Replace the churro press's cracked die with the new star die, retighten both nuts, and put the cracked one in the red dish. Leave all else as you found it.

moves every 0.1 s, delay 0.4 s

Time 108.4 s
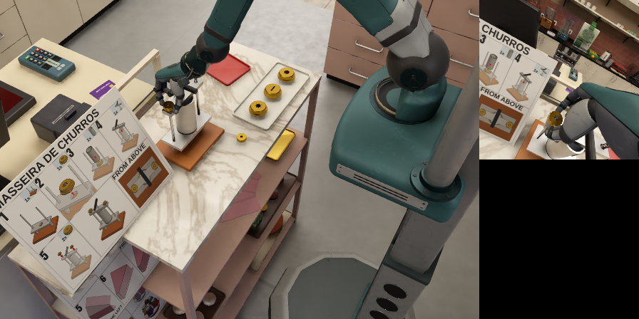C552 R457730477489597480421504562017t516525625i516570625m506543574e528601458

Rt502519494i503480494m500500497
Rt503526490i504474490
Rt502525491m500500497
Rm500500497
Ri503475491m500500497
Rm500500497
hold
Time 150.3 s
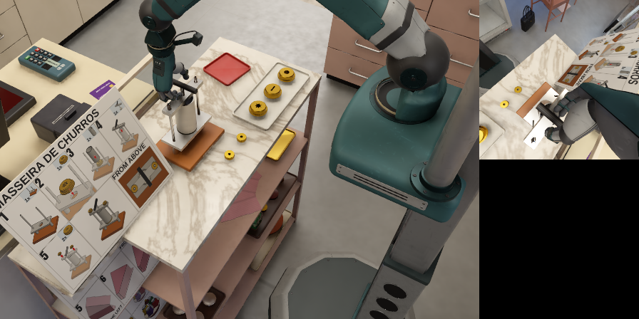C552 R465724489532580551457560432034t515522625i521571625m504571625e522609460

Rt500505500i500494500m500495500
Rt500505500i500494500m500495500
Rt499505500i500494500m500495500
Rt499503500i500499500m500495500
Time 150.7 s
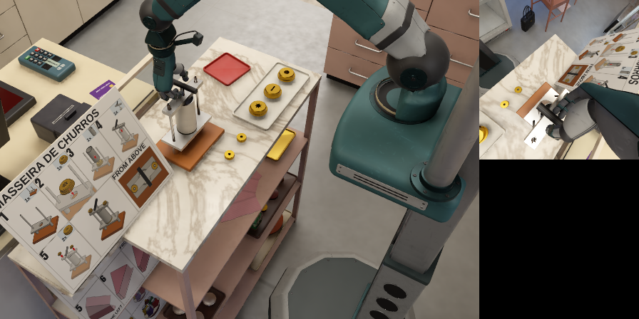C552 R465724489532580551457560432022t516528625i521565626m504566625e522609460

Rt500504498i500496498m500499499
Rt501513496i499491497m500497498
Rt502519493i499487495m500495497
Rt501515495i499490496m500495498
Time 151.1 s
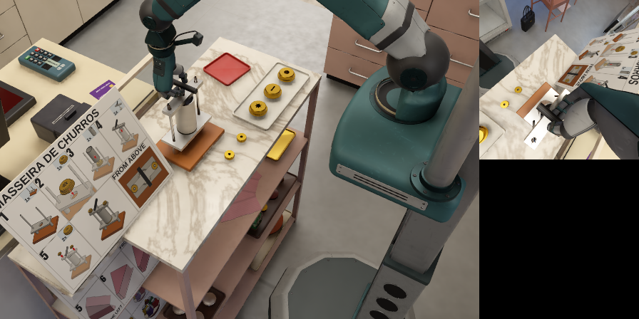C552 R465724489532580551458560432012t515533625i521559626m504560626e522609460

Ri499490496
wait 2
R499498500
R500497500
R500495500
R500493500t502515495i499487496m500494497
R500491500t503517494i499486495m501493497
R500491500t503519493i499485494m501492496
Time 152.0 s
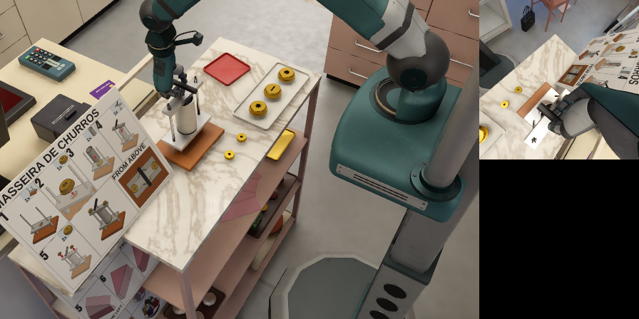C552 R465724489532580551458560432009t515535624i521559625m504559625e522609460

R500492500
hold
Rm500493497
hold
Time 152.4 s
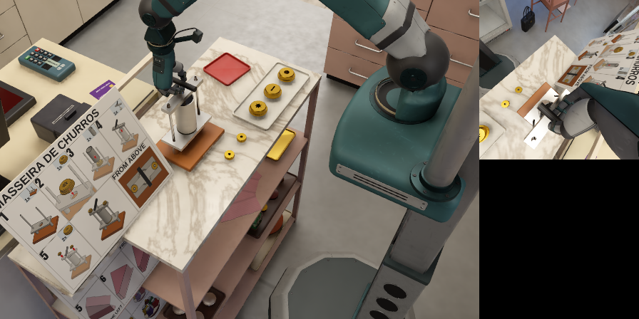C552 R465722489532580551458560432009t515535624i521559626m504560625e523608460

R500498499
R500495499
R500492500
R501490500
R501489500
R501489500
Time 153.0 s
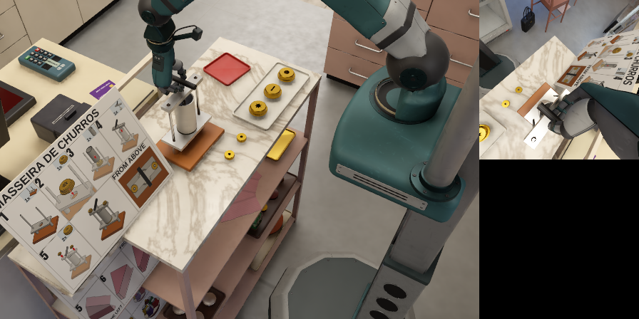C552 R465720489532580551458560432009t515535624i521559626m504559625e523607460

R501490500
R501491500
R500492500
hold
